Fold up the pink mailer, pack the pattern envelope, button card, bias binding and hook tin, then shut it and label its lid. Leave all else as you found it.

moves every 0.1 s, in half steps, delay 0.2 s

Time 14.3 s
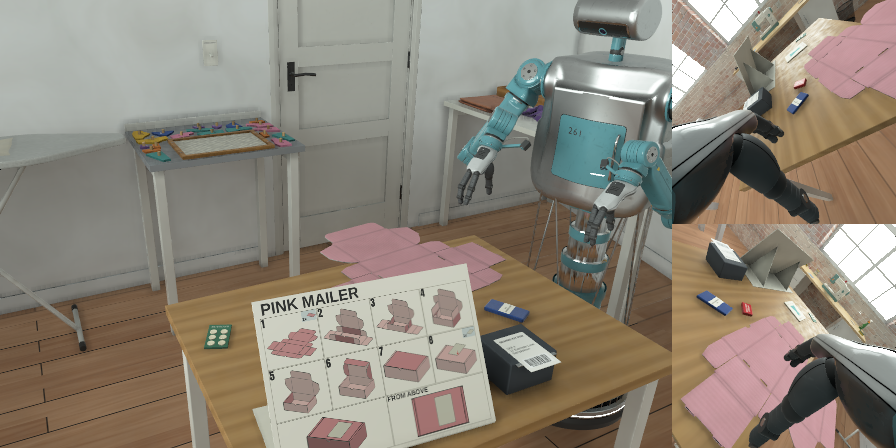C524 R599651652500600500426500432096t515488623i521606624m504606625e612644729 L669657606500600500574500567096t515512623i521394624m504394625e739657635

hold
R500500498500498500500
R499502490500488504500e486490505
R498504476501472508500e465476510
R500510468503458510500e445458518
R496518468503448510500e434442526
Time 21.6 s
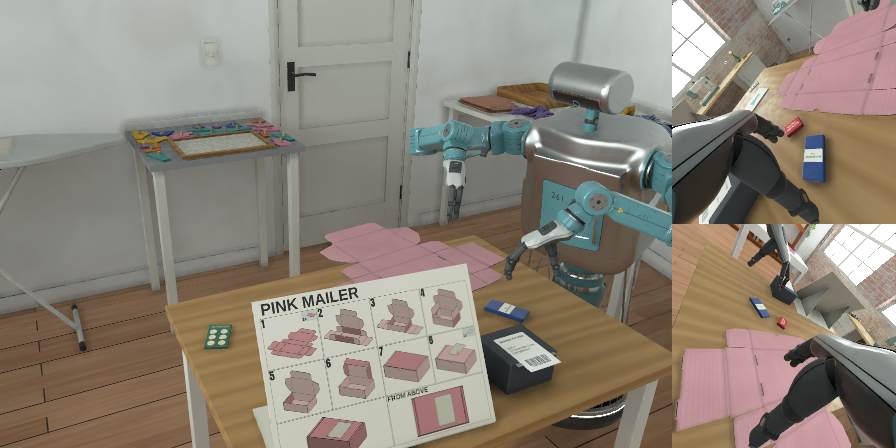C524 R584662654500600500478500402096t515488623i521606624m504606625e571639744 L616667568500600500600500506096t515512623i521394624m504394625e709640564

hold
hold
hold
hold
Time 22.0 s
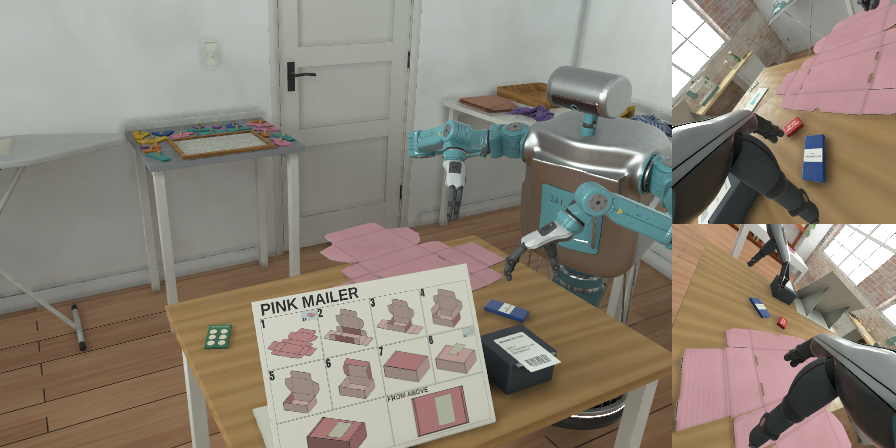C524 R584662654500600500478500402096t515488623i521606624m504606625e570640743 L616667568500600500600500506096t515512623i521394624m504394625e708641563

hold
L470506500500502500500t500498501i500502501m500502500
L440510500500504500500t500493501i500507501m500508500
L418516501500506500500t500489501i500511501m500512500
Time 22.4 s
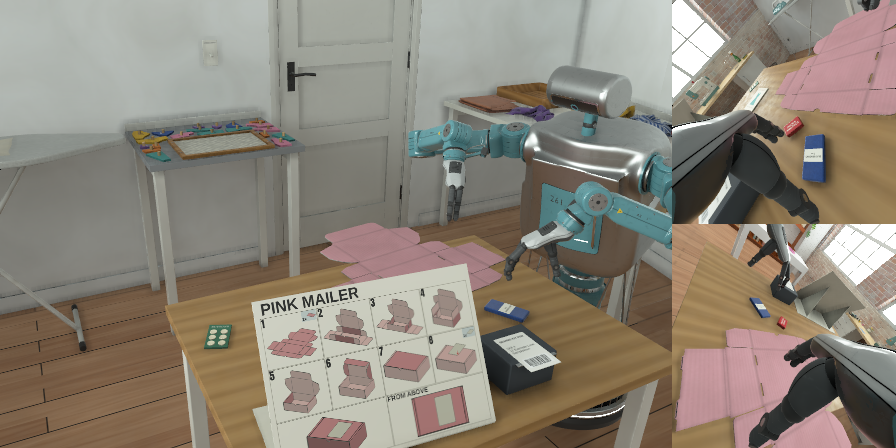C524 R584662654500600500478500402096t515488623i521606624m504606625e570640743 L616667568500600500600500506096t515512623i521394624m504394625e708641563

L412518500500506500500t500488500i500513500m500512500
L410520500500506500500t500488500i500511500m500512500
L408522500498506502500t500488500i500511500m500512500
L412530500498506502500t500487500i500512500m500512500
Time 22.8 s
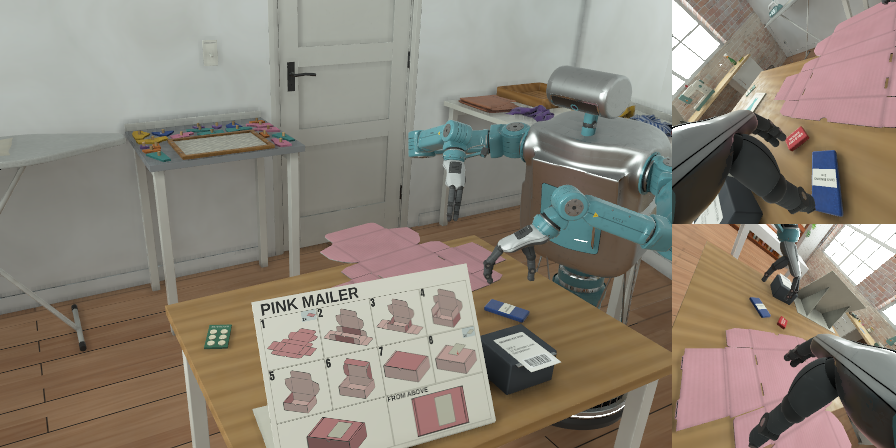C524 R584662654500600500478500402096t515488623i521606624m504606625e570640743 L600670568501600501600499502081t515501624i521406626m504405625e693641568

L422534499498506502500t500496500i500502500m500501500
L438532500498504502500t500487499i500507499m500503499
L456526501498504502500t500498500i500503500m500504500
L476516500t500494500i500506500m500504500
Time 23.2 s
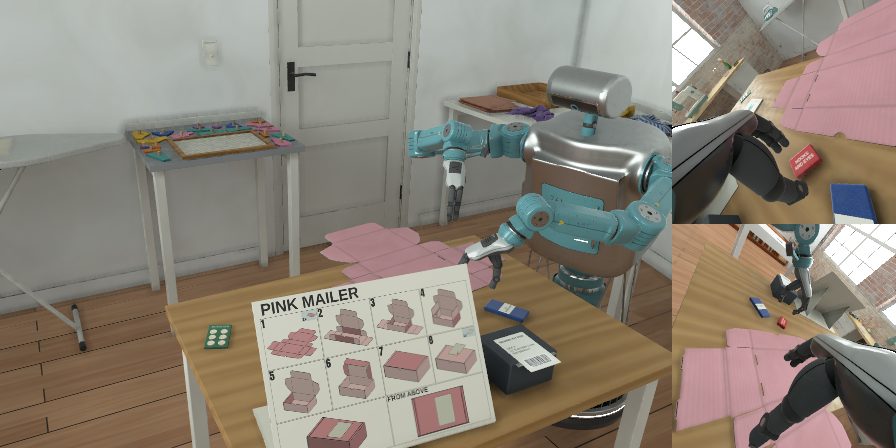C524 R584662654500600500478500402096t515488623i521606624m504606625e570640743 L582676568501600501600499497055t515488624i521419625m504418625e675640579

L492506499500500500500t501486498i500511499m500508499
Lt500502500i500499500m500501500
hold
Lt499509501
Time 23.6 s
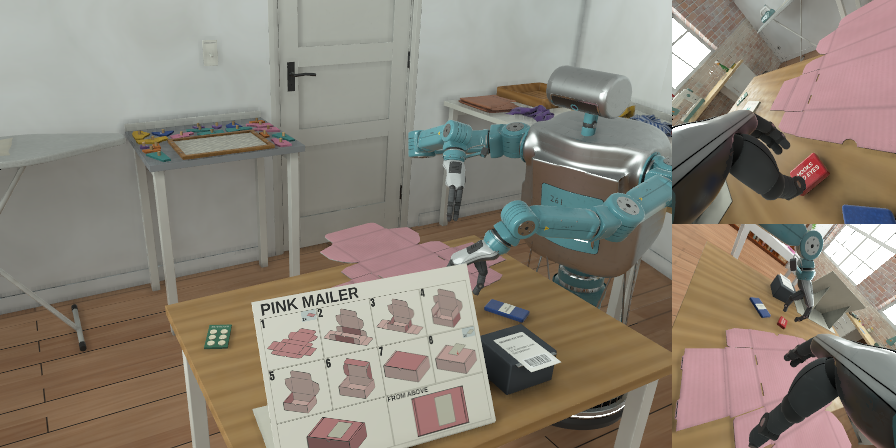C524 R584662654500600500478500402096t515488623i521606624m504606625e570640743 L576679569500600501600500495042t516480624i521425625m504421625e668638586

L500504500
L504522506t500505500i500495500m500496500
L509540509500498500500i500496500m500496500
L507548508t500504500
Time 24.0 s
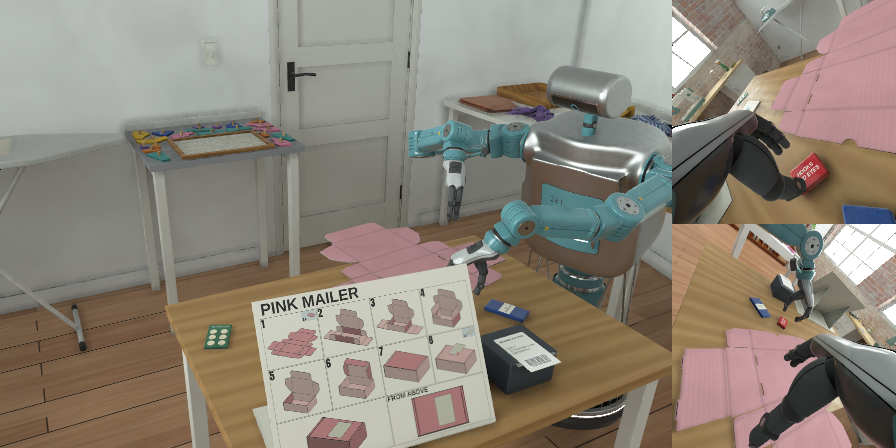C524 R584662654500600500478500402096t515488623i521606624m504606625e570640743 L576680569500600501600500495048t515485624i521421625m504421625e668638586

L502544504
L500536502
L500528500
L500518500
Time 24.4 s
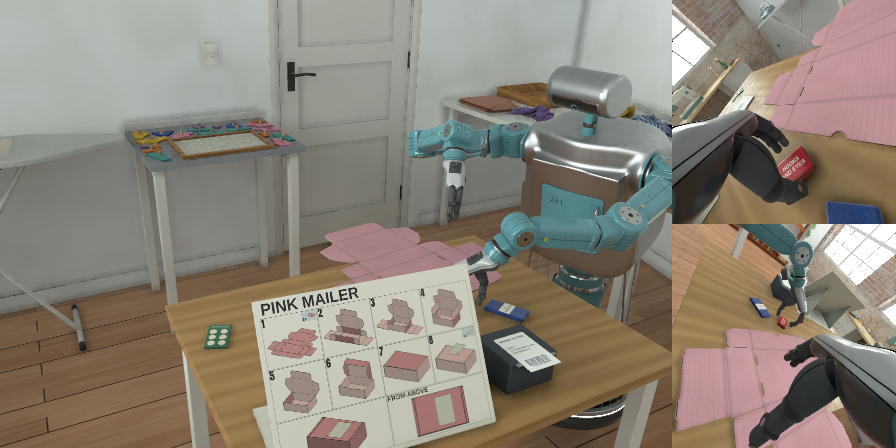C524 R584662654500600500478500402096t515488623i521606624m504606625e570640743 L577688570500600500600500496056t515489624i521418625m504418625e670644585

L500512500
hold
hold
hold
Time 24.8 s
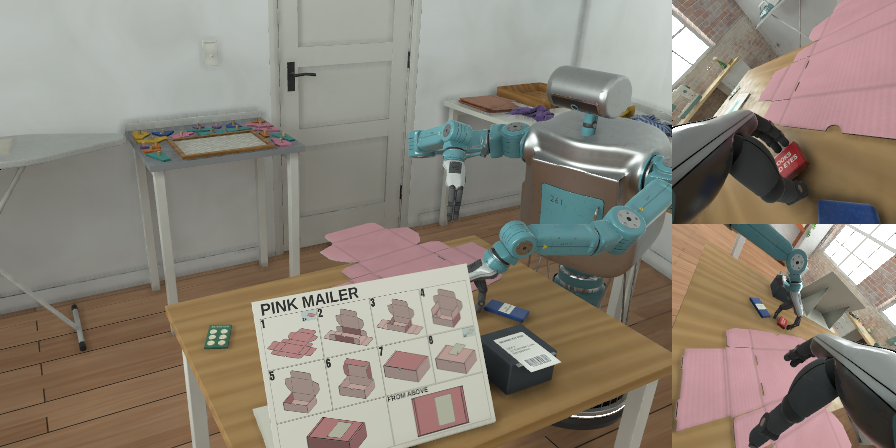C524 R584662654500600500478500402096t515488623i521606624m504606625e570640743 L577693570500600500600500496056t515489624i521418625m504418625e670646585

Lt500494500i500505500m500505500
hold
Li500505500
Lt500496500i500505500m500505500
Lt500496500i500505500m500505500
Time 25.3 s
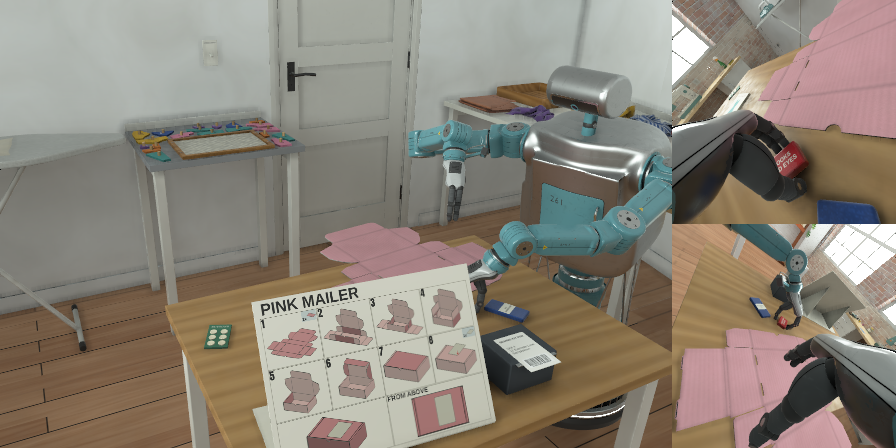C524 R584662654500600500478500402096t515488623i521606624m504606625e570640743 L577693570500600501600500496048t515485624i521421625m504422625e670647585

L500502500i500505500
Lt500496500i500505500m500505500
Lt500496500i500505500m500505500
Lt500496500i500505500
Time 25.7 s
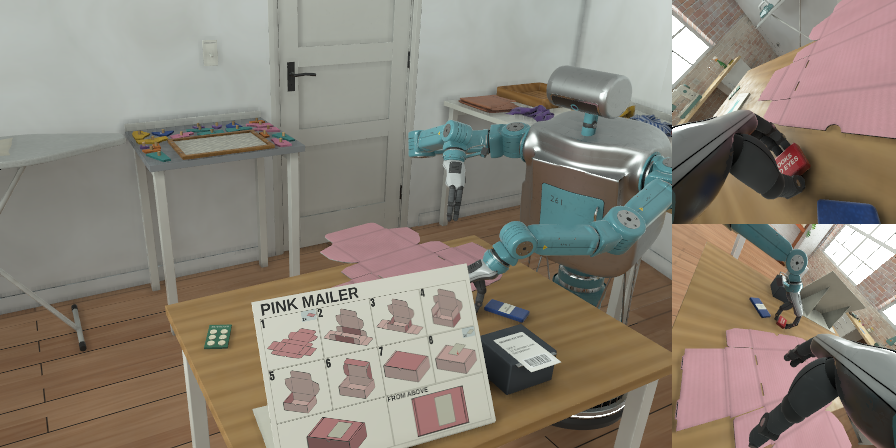C524 R584662654500600500478500402096t515488623i521606624m504606625e570640743 L577693570500600501600500496040t515481624i521426625m504427625e670646585

L500498500t500499500i500501500m499500500
L500490500t500494499i500503499m500501499
L502468498t501490498i500505499m500502499
L504438496t501488498i500506499m500503499e507466486
L523428480500498500500t501490498
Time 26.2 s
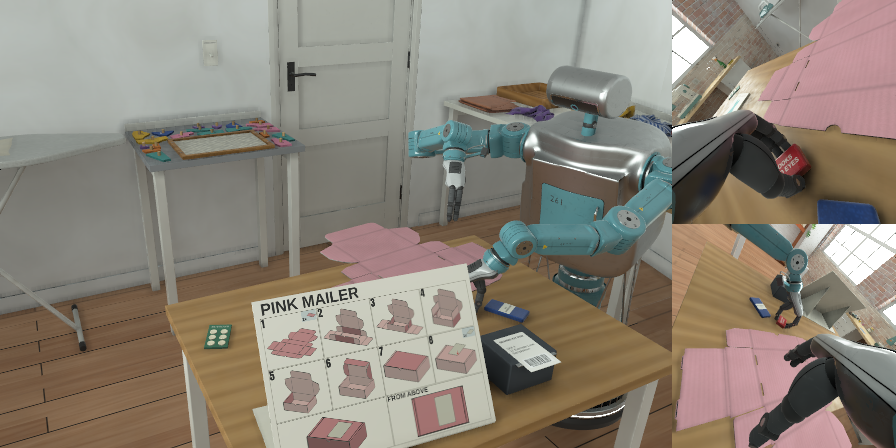C524 R584662654500600500478500402096t515488623i521606624m504606625e570640743 L577692570500600501600500496037t515481625i521429626m504428625e670646585

L549440459500496500500t500489498i500508498m500505499
L572464441500494500500
L582484433500492500500
L586496430500492500500
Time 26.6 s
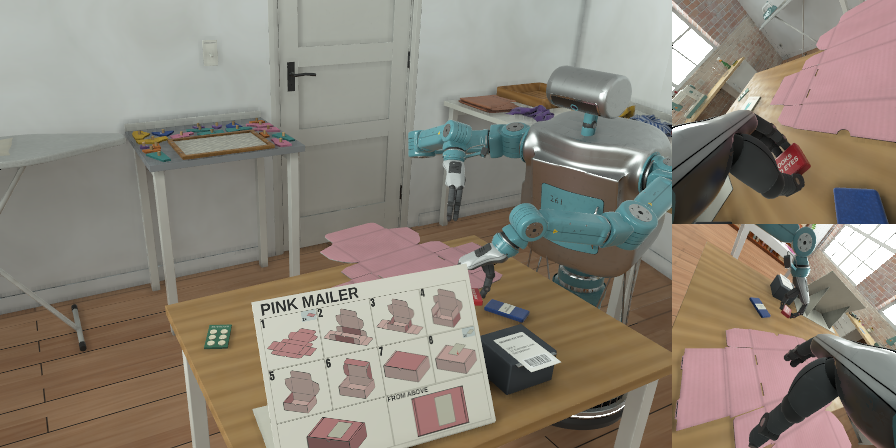C524 R584662654500600500478500402096t515488623i521606624m504606625e570640743 L582679566500600500600500498036t515479624i521429625m504428625e675641579

L588500430502492500500
L586500430502492500500
L586502430500492498500e570500473
L586500430500492498500e569496477
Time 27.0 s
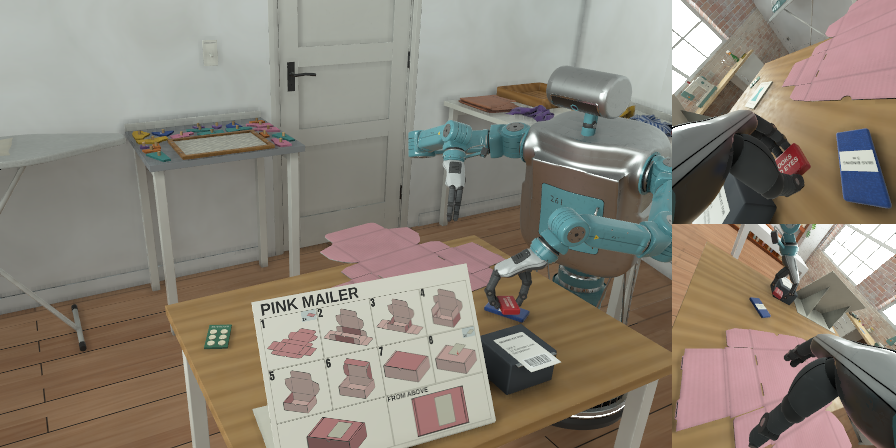C524 R584662654500600500478500402096t515488623i521606624m504606625e570640743 L600677551499600500600501504035t515480624i521429625m504429625e692643569

L586500430500492500500e565498482
L586502430500492500500e561498486
L586500430500492500500
L584508432500492498500
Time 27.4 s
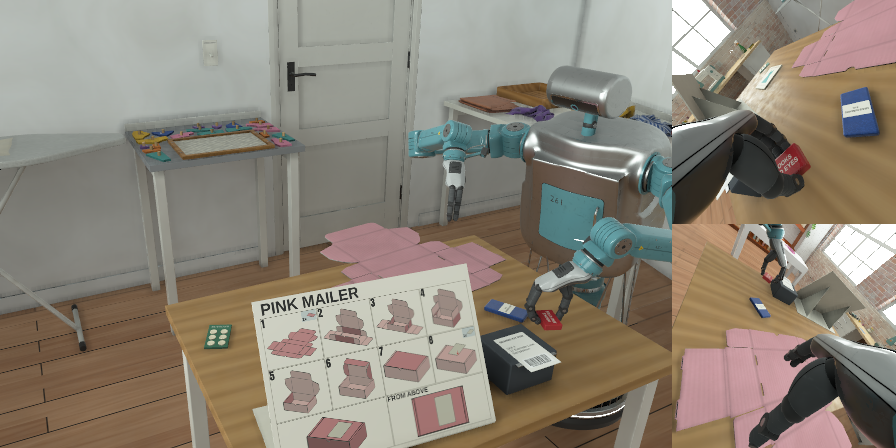C524 R584662654500600500478500402096t515488623i521606624m504606625e570640743 L619677536500600500600500510035t515480624i521429625m504429625e707644564

L582522435500494498500
L563542448500494500500
L536560470500496500500
L513562489
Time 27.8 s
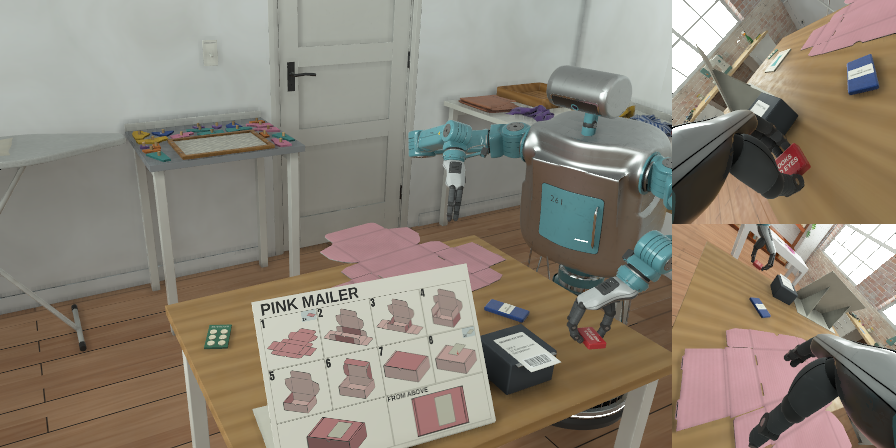C524 R584662654500600500478500402096t515488623i521606624m504606625e570640743 L636680521500600500599500515035t515480624i521429625m504429625e718644562

L504544498
L500526500
L500514500
L498508500
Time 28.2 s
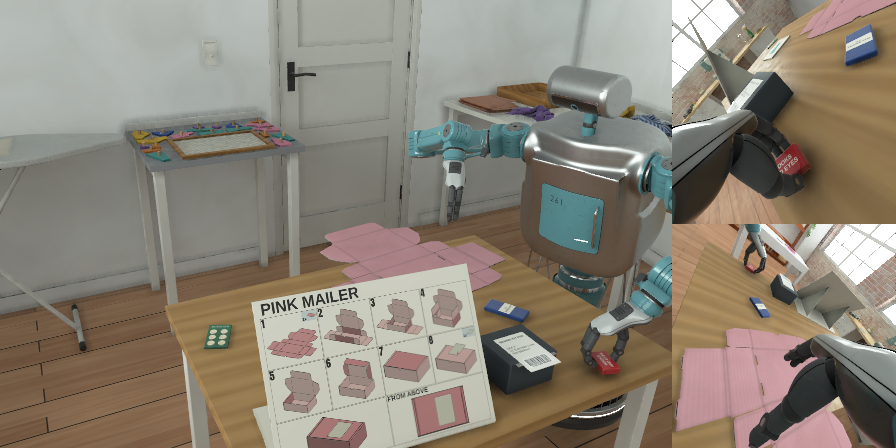C524 R584662654500600500478500402096t515488623i521606624m504606625e570640743 L641691517500600500599500517035t515480624i521430625m504429625e721648563

hold
hold
L500502500t501492499i499505499m500503499
Lt500497500i500502500m500501500
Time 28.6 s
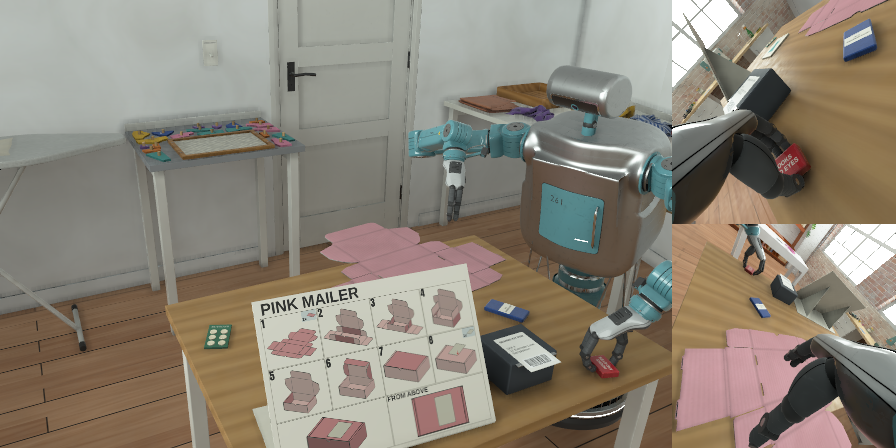C524 R584662654500600500478500402096t515488623i521606624m504606625e570640743 L641693517500600500599500517036t515480624i521430625m504429625e720649563

Lt500501500i500499500m500499500
Lt500501500i500499500m500498500
Lt500502500i500498500m500498500
Lt500502500i500497500m500497500
Lt500506500i500493500m500493500
Lt500511500i500487500m500489500
Lt501512500i500487500m500489500
Li500489500m501491500
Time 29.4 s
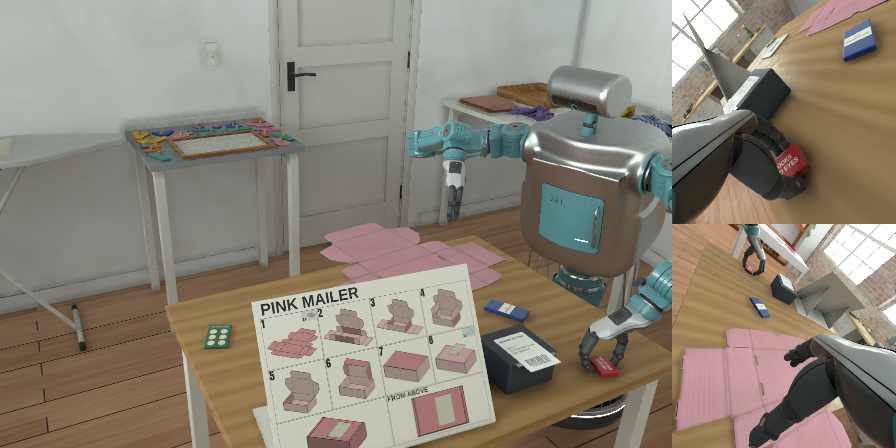C524 R584662654500600500478500402096t515488623i521606624m504606625e570640743 L641693517500600500599500517045t515484624i521424625m504423625e720649563

Lt500501500m501494500
Lt500497500i500499500
Li500504500
Lt500498500i500501500
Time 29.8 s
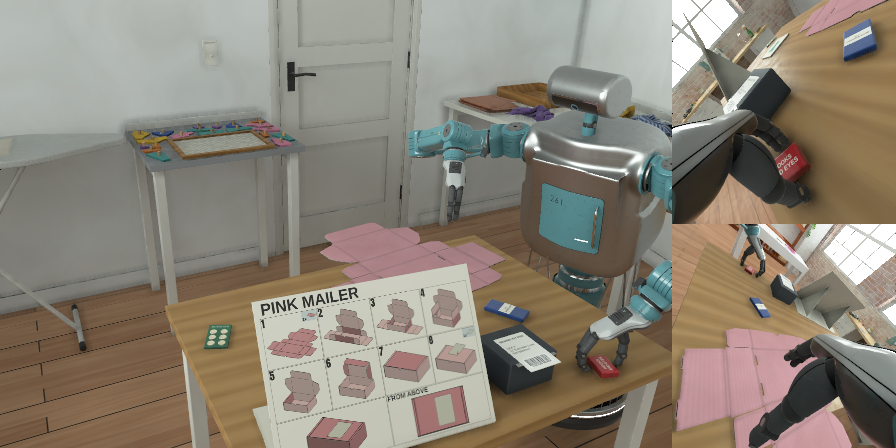C524 R584662654500600500478500402096t515488623i521606624m504606625e570640743 L641693517500600500599500517065t515493624i521412625m505414625e721649563

Lt500494500i500503500m500502500
Lt500490500i500505500m500504500
Lt500489499i500506500m500505500
Lt500491499i500506500m500505500
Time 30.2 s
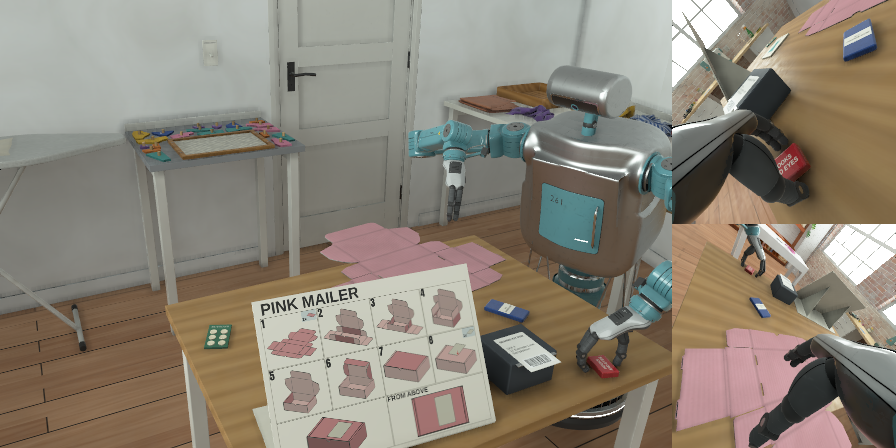C524 R584662654500600500478500402096t515488623i521606624m504606625e570640743 L641693517500600500599500517060t515490624i521414625m505414625e721649563

L500500500t500497500
L500488500t500508500i500499500m499499500
L500472500i500496500
L498446502i500496500
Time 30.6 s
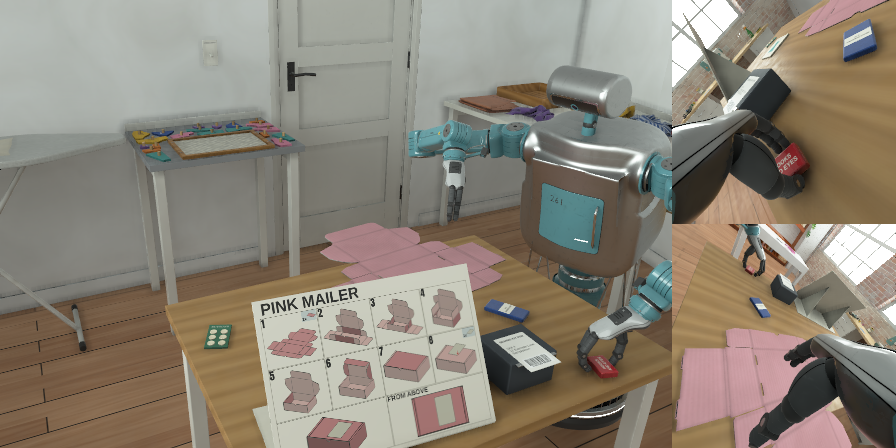C524 R584662654500600500478500402096t515488623i521606624m504606625e570640743 L641693517500600500599500517046t515481624i521420625m505419625e720649563

L495430508500496500500
L478432531500486500500e508470493
L462446557500476500500
L449470573500468500500
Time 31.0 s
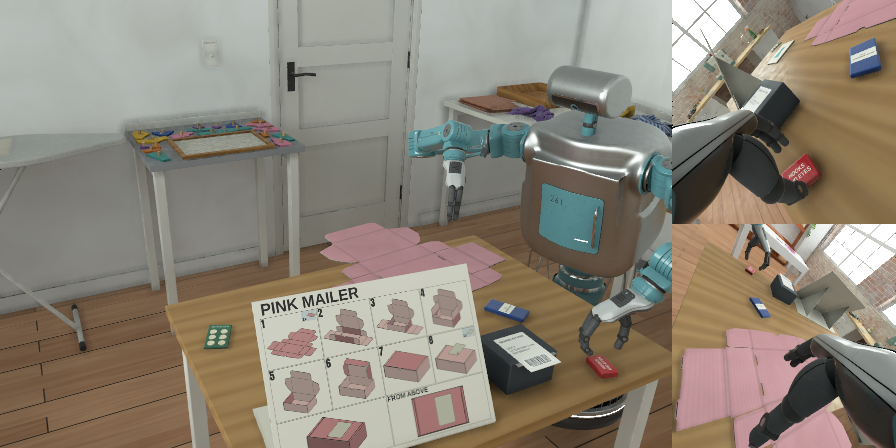C524 R584662654500600500478500402096t515488623i521606624m504606625e570640743 L640681518500600500598500519057t515489624i521417625m504417625e721646562

L445488580502466500500
L443498582502466500500
L441498582500464500500
L441498584500464500500
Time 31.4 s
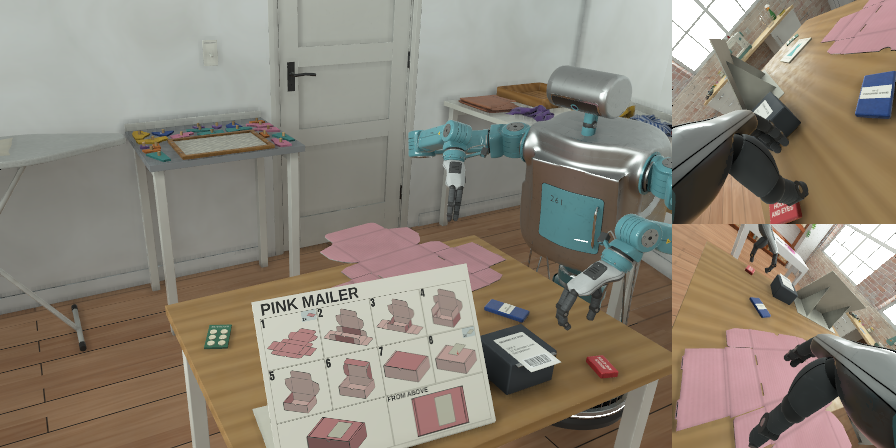C524 R584662654500600500478500402096t515488623i521606624m504606625e570640743 L630675534500600500591500541057t515489624i521417625m504417625e720643562

L441498584500464502500
L443500582502464502500e429498515
L443500582502464500500
L443500582500466500500
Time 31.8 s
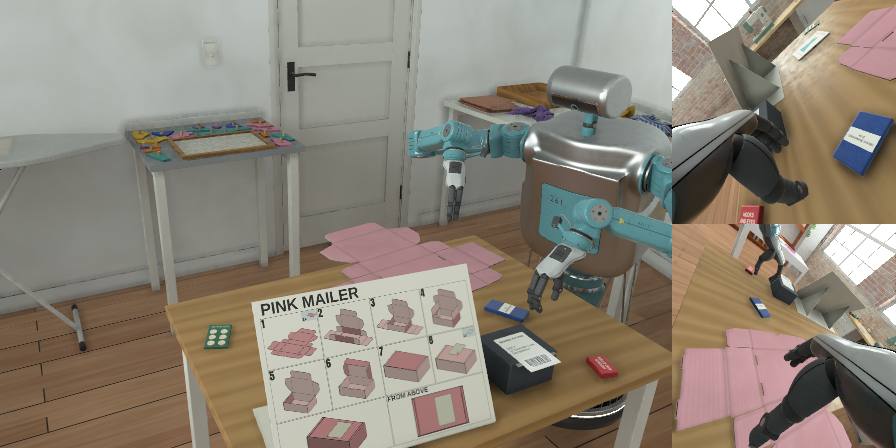C524 R584662654500600500478500402096t515488623i521606624m504606625e570640743 L617675552500600500577500563057t515489624i521417625m504417625e709644563

L447508578500468500500
L461520555500476500500
L478528531500486500500
L491522515500494500500
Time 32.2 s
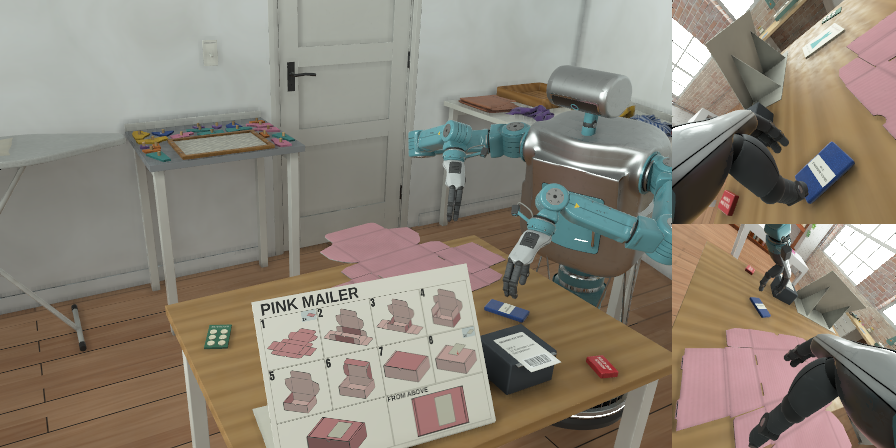C524 R584662654500600500478500402096t515488623i521606624m504606625e570640743 L606676569500600500560500580057t515489624i521417625m504417625e692645569

hold
hold
hold
L500522500500502500500t500505500i500496500m500495500
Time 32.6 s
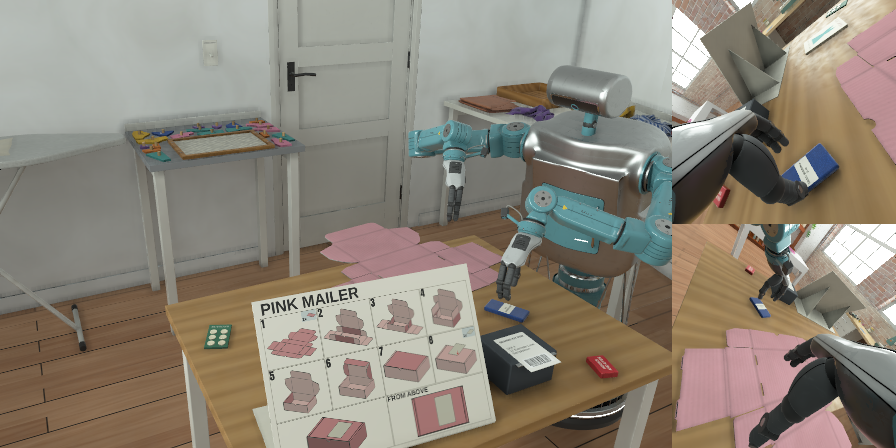C524 R584662654500600500478500402096t515488623i521606624m504606625e570640743 L604679571500600500556500583057t515489624i521417625m504417625e688647572

L500542500500506500500
L500548500
L500544500e506514500
L500536502
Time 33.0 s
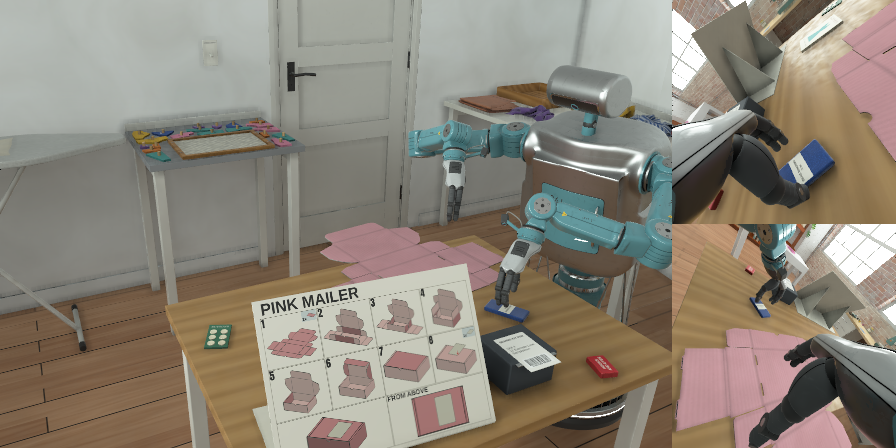C524 R584662654500600500478500402096t515488623i521606624m504606625e570640743 L604685571500600500558500581065t515493624i521413625m504413625e688649572

L500528500
L500520500
L500512500
hold
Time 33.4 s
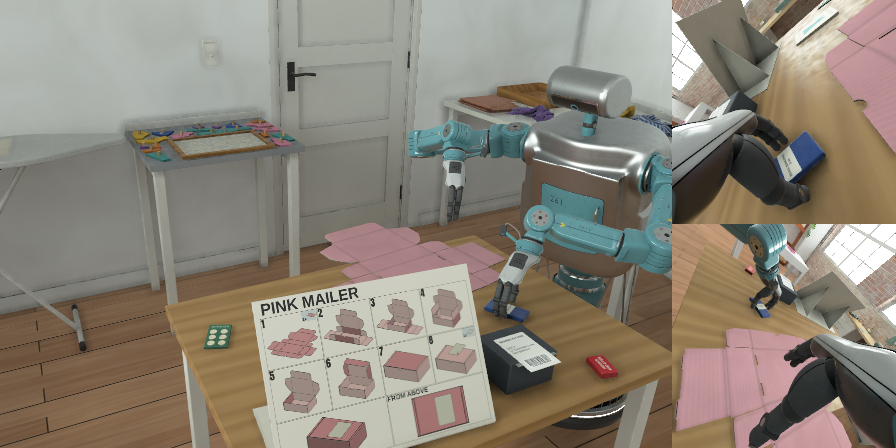C524 R584662654500600500478500402096t515488623i521606624m504606625e570640743 L604692571500600500558500581066t515494624i521413625m504412625e690652572

hold
L500502500t500495500i500503500m500503500
Lt500493500i500505500m500505500
Lt500493500i500505500
Lt500494500i500505500m500505500
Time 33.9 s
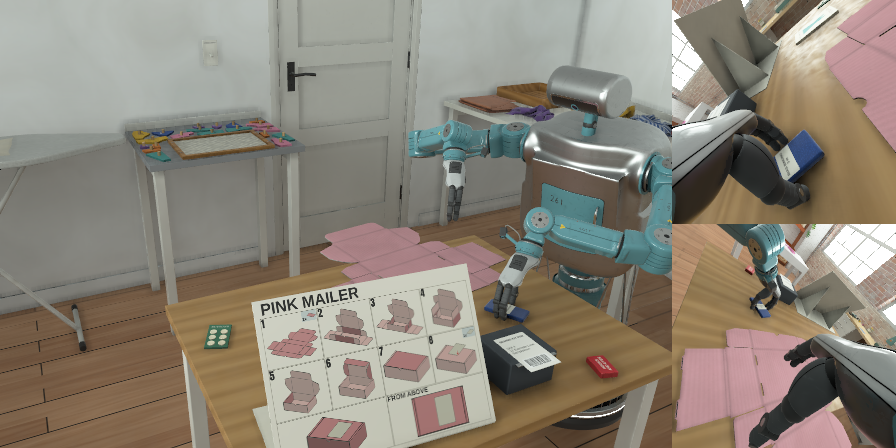C524 R584662654500600500478500402096t515488623i521606624m504606625e570640743 L604693571500600500558500581063t515492624i521414625m504413625e690653572

Li500505500m500505500
Lt500496500i500505500
Lt500496500i500505500m500504500
Li500505500m500504500
